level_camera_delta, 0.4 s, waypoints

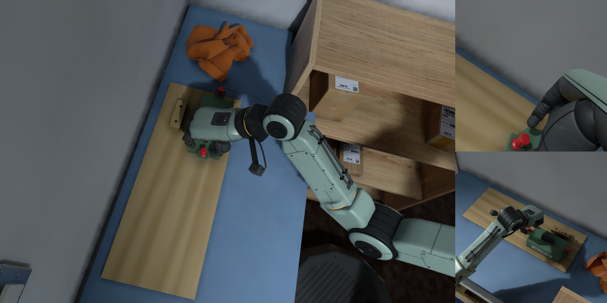R 43 731 325, -6 100 3, -95 -7 29, 21, tips 20 28 149, 20 84 150, 8 52 89, -13 49 80. Camera 1684, 13 91 40, 99 -14 0

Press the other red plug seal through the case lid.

R500460494500500500505t500496500i500504500m500500500r500500500
